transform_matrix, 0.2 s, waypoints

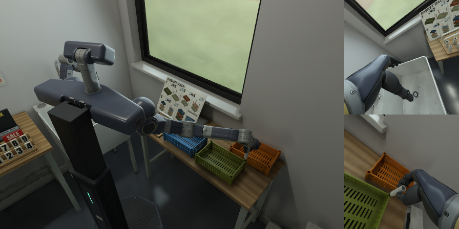R 456 -640 173, 4 -1 -100, 95 -30 4, 10, tips 16 36 123, 24 61 125, 6 61 124, -10 43 56, -22 42 51. L 380 443 400, 0 0 -100, -100 0 0, 96, tips 15 12 123, 21 -106 124, 4 -106 125, -13 -107 122, -28 -104 102. Base. Camera -513 -695 1138, 68 39 -62, 48 -88 -3
right matrix: 0.298 0.954 0.036 0.456 0.955 -0.298 -0.012 -0.640 -0.001 0.038 -0.999 0.173; gripper: 0.010; thumb: 0.016 0.036 0.123; index: 0.024 0.061 0.125; middle: 0.006 0.061 0.124; ring: -0.010 0.043 0.056; little: -0.022 0.042 0.051
left matrix: 0.000 -1.000 -0.003 0.380 -1.000 0.000 -0.001 0.443 0.001 0.003 -1.000 0.400; gripper: 0.096; thumb: 0.015 0.012 0.123; index: 0.021 -0.106 0.124; middle: 0.004 -0.106 0.125; ring: -0.013 -0.107 0.122; little: -0.028 -0.104 0.102
base: 0.000 0.000 0.000

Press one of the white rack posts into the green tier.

right gripper: 0.000; thumb: 0.017 0.052 0.117; index: 0.022 0.052 0.122; middle: 0.006 0.054 0.121; ring: -0.010 0.043 0.055; little: -0.021 0.041 0.051
left matrix: 0.000 -1.000 -0.004 0.380 -1.000 0.000 -0.003 0.443 0.003 0.004 -1.000 0.400
